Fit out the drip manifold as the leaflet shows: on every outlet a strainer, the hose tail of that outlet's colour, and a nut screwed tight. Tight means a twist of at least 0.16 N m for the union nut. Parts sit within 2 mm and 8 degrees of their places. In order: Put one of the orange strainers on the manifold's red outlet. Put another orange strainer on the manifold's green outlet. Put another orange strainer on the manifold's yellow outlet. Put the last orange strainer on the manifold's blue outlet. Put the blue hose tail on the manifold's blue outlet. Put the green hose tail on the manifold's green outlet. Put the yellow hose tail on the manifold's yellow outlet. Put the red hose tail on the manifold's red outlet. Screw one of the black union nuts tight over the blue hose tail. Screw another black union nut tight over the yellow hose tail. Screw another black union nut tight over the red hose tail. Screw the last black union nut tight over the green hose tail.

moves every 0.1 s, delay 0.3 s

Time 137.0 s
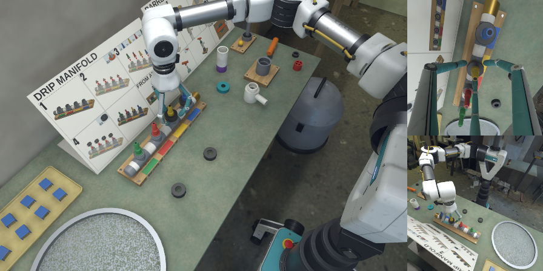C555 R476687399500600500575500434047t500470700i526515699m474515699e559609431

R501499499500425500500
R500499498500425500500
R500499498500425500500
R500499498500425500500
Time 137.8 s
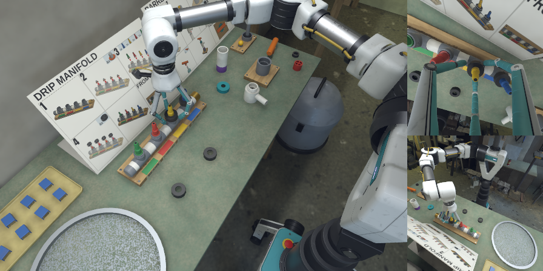C555 R476687399500600500552500585048t500469700i526515699m474515699e558611431

R500499499500425500500
R500499499500429500500
R501499499500449500500
R500499499500472500500
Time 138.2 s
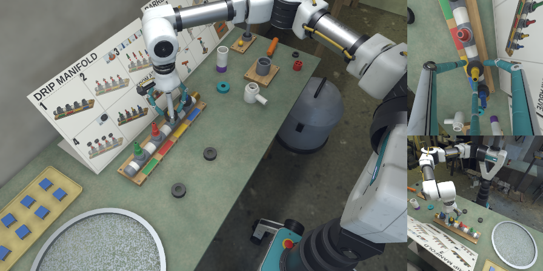C555 R476687399500600500479500598048t500469700i526515699m474515699e559611432

hold
hold
hold
hold
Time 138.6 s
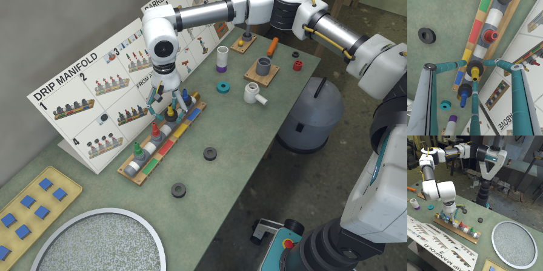C555 R476687399500600500424500564048t500469700i526515699m474515699e559611432

R501498498500502500500t500505500i496498500m504498500
R501498498500503500500
R501498498500505500500t500505500i496498500m504498500
R500499499501509501500t500505500i496498500m500499500
R500499499501518501500t500501500i496497500
R500499499500530500500t500504499i496497499m506496499
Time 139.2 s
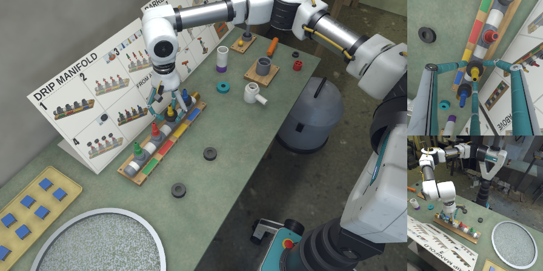C555 R476687399500600500424500565041t500473700i523514699m476514700e559612432

R500499499500546500500t500509497i490495497m513493496
R500499499500560500500t500511497i488496496m514492496
R500499499500569500500i488496496m512493496e500498500
R500499499500573500500i487496496m512492496
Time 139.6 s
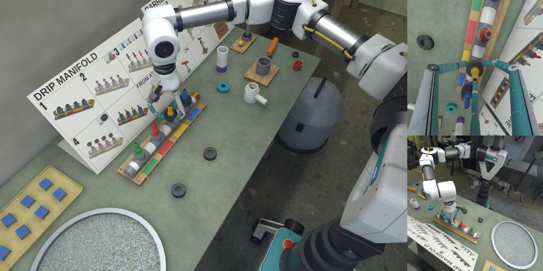C555 R476687399500600500437499578039t500474700i522511700m477513700e559611432

R501499499500575500500
R501499499500575500500m513491496
R501499498500575501500t500511497i486494496m514491496
R501499498500574501500t500512496i484493495m516490494
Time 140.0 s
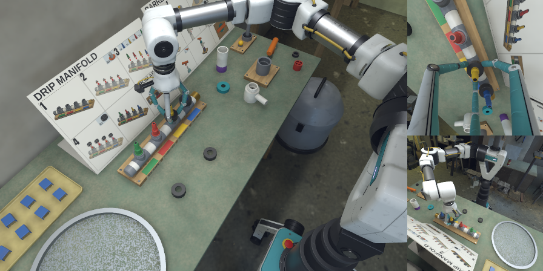C555 R476687399500600500494500600037t500476699i521512699m478514699e559611432

R501498498500574500500t500513496i482493494m517489494
R501498498500575500500e499497499
R500498498500575500500
R501498498500575500500
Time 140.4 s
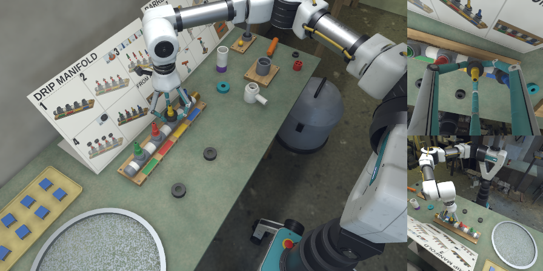C555 R476687399500600500579500561036t500476699i521512699m478514699e559611432

R501498498500574500500
R500498498500574500500
R500498498500575500500
R500498498500575501500
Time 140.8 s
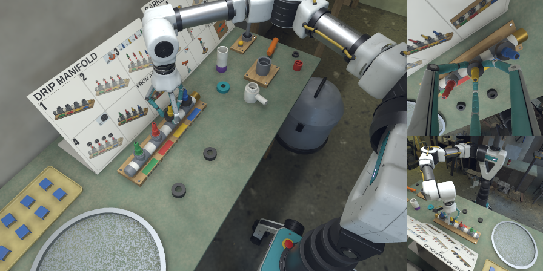C555 R476687399500600500599500490036t500476699i521512699m479513699e559610432

R500498498500575501500e500496500
R500498498500574500500
R499498498500574500500
R499498498500575500500i481494495m516488495
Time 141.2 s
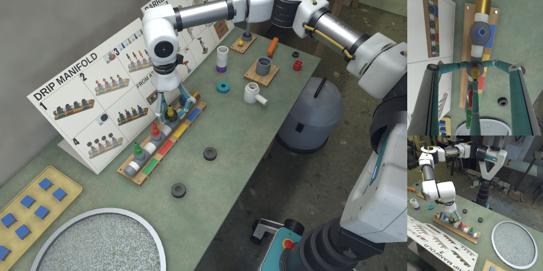C555 R476687399500600500557500418036t500476699i521512699m479513699e559609432

R499498498500575500500
R499498498500571501500
R499498498500551501500
hold
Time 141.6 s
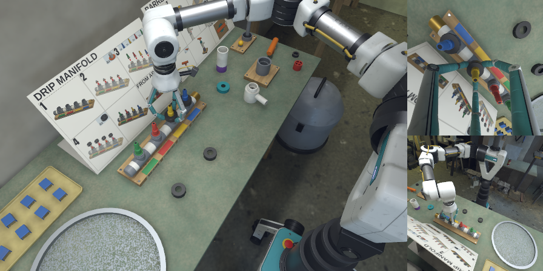C555 R476687399500600500475500403036t500476699i521512699m479513699e559608431

R499498499500510500500
hold
hold
hold
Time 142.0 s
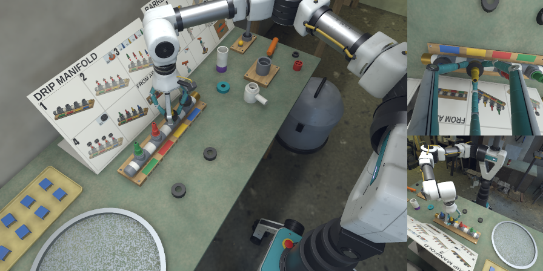C555 R476687399500600500416500446036t500476699i521512699m478512699e559608431

R499498499500498500500t500507499i491497498m509495498
R499498499500496500500t500499500i500500501m500500501
R499498499501488500500i501500500m499500500
R500499499501477501500t500499500i501501500m499501500
R500499499500458500500t500499499i501501499m498502499
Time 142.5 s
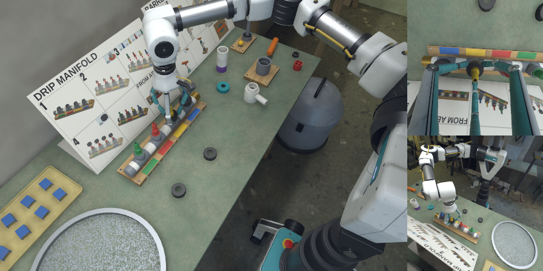C555 R476687399500600500414500449036t500476699i521512699m478512699e559608431

R500499499500442500500t500498500i502501500
R500499499500431500500i503501500m498501500e499503500
R501499499501427500500t500499500i502501500
R501499499501426500500t500499500i502501500m499501500
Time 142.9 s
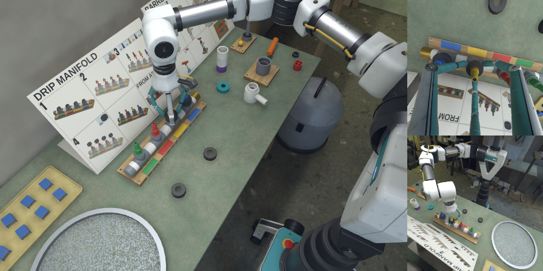C555 R476687399500600500429500430042t500472699i523514699m476513700e559608431

R501499499500426500500
R501499499500426500500
R500498499500425500500t500499500
R500498499501425500500
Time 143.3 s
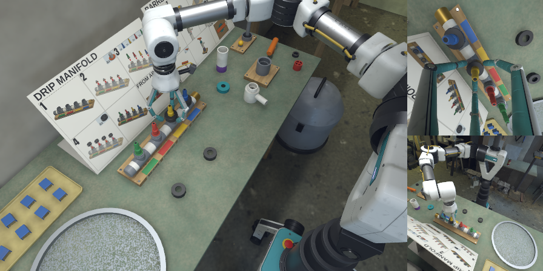C555 R476687399500600500502500400046t500471699i525515699m474514699e559608431

R500499498501425500500e499501499
R500499498501425500500
R501499498500425500500
R501499499500425500500
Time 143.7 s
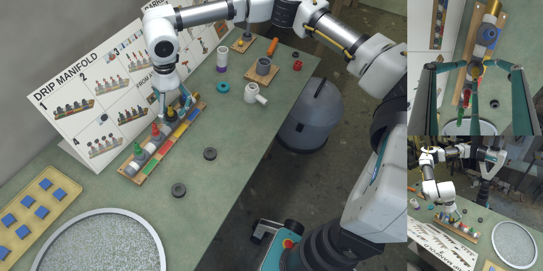C555 R476687399500600500577500437048t500470699i526515699m474515699e559610432

R501499499500425500500
R500499499500426500500
R500498498500426500500
R500499499501425500500
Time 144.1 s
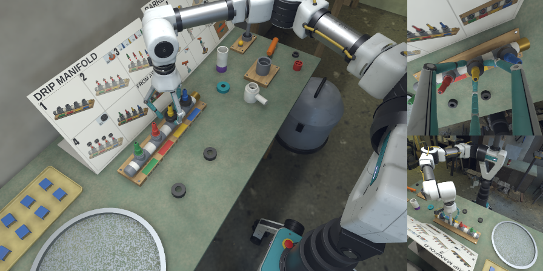C555 R476687399500600500598500518048t500469699i526515699m474515699e559610432

R501499499501425500500
R501499499500425500500e499500500
R501498499500425500500
R500498499500425500500
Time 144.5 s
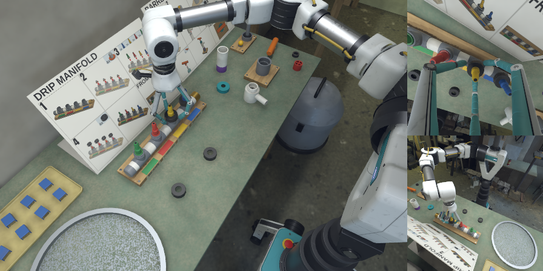C555 R476687399500600500550500587048t500469699i526515699m474515699e559611432

R500499499500429500500
R500499498500450500500
R500499498500473500500
R500499499501490500500
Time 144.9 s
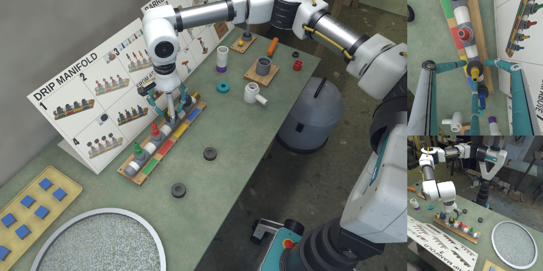C555 R476687399500600500466500594048t500469699i526515699m474515699e559611432

R501499499
hold
R501498498500500500500
R500498499500501500500t500504500i496498500m504498500
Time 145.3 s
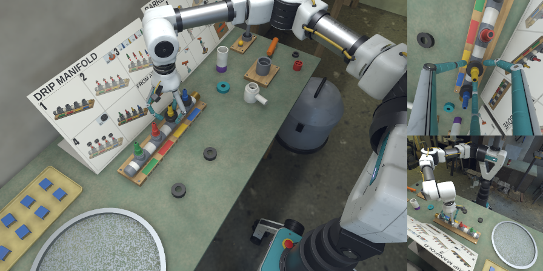C555 R476687399500600500429500571048t500469699i526515699m474515699e559612432

R500498499500502500500
R500499499500504500500t500504500i496498500m504498500
R500499498500506500500t500499500i496498500m500500501
R500499498500513500500t500500501i499499500m501499500
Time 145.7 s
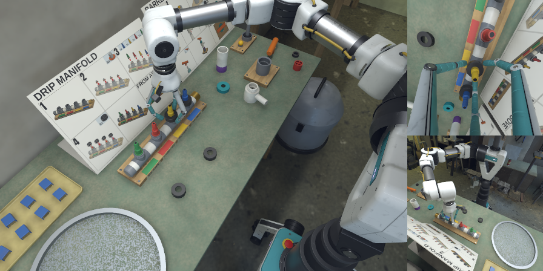C555 R476687399500600500429500570043t500472699i524514699m476514699e559611432

R501499498500523500500t500506499i493496498m508495498
R501499499500538500500t500511497i486492495m515491495
R501499499500553500500t500511497i485492495m516491495
R501499499500565500500t500507498i487494496m511491496
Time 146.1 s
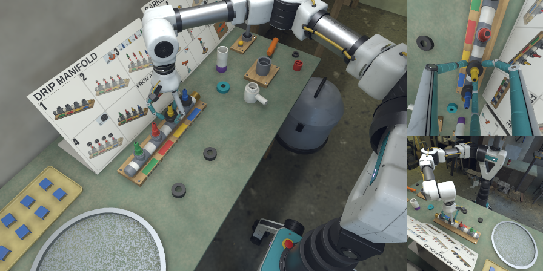C555 R475687399500600500436500577041t500472700i522512700m476514700e559611432

R501499498500570500500t500507498e501496500
R501499498500572500500i486495496
R501498498500573500500t500508498i485494496m512490496
R500498498500573500500t500510497i483493495m514489495
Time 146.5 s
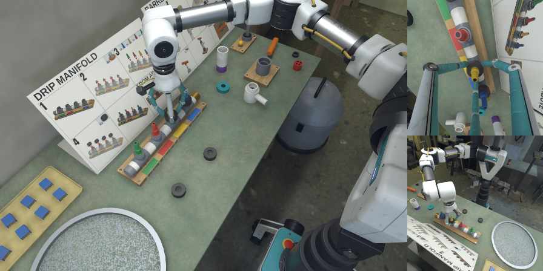C555 R476687399500600500492500600037t500475699i522511699m478514699e559612432

R500498498500573500500t500511497i482492494m515488495
R500498498500573501500
R500498498500573501500i482492494
R500498498500573501500
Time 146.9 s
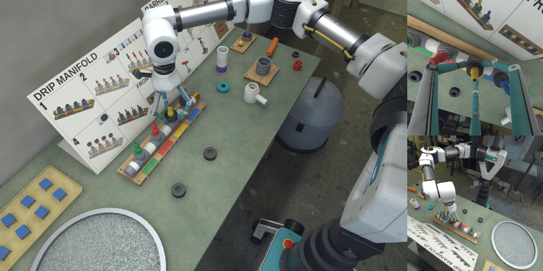C555 R476687399500600500561500579037t500475699i521511699m478514699e559610432

R500498497500573500500
R500498497500573500500
R500498498500573500500
R500498498500573500500e501496500
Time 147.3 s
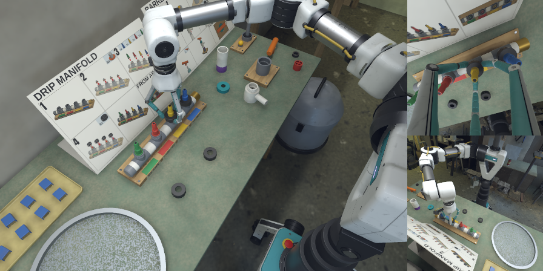C555 R476687399500600500600500497037t500475698i521511699m478514699e559610432

R499498498500574501500
R499498498500574501500i481493494
R499498498500573500500
R499498498500573500500
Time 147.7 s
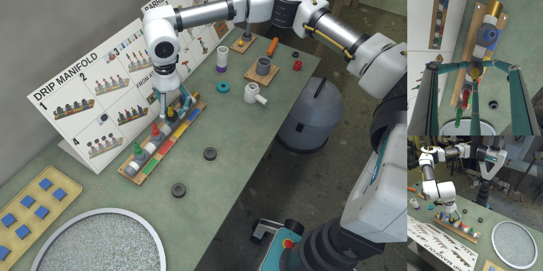C555 R476688399500600500564500423037t500475698i521511699m478513699e559610432

R499498498500573500500
R499498499500573500500
R499498499500573501500
R499498499500561501500
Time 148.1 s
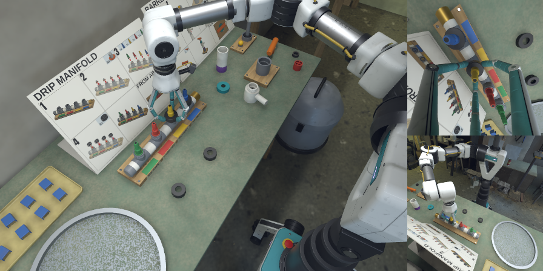C555 R476688399500600500495500400037t500475699i521511699m479513699e559609431

R500498499500538500500
R500498499500518500500
hold
hold
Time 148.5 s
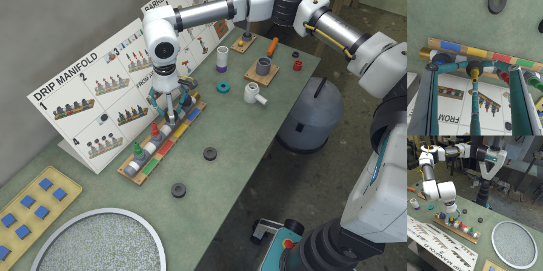C555 R476688399500600500420500440037t500475699i521511699m478513699e559608431

hold
R500498499500498500500t500509498i486496496m512492496
R500498499500495500500t500503499i495498499m504497499
R500498499500488500500t500499500i501500500m499500500
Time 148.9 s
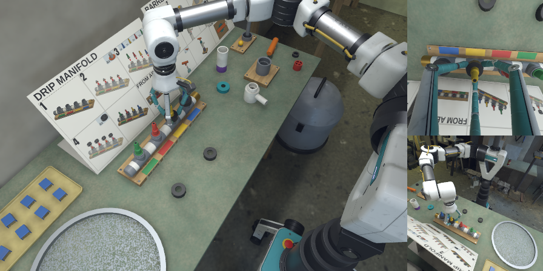C555 R476688399500600500415500448037t500475699i521511699m478513699e559608431

R500498499501477500500t500499500i501500500m499501500
R500498499501460500500t500499500i501501500m499501500e500499500
R500499499501444500500t500498500i502501500m498502500
R500499499500434500500
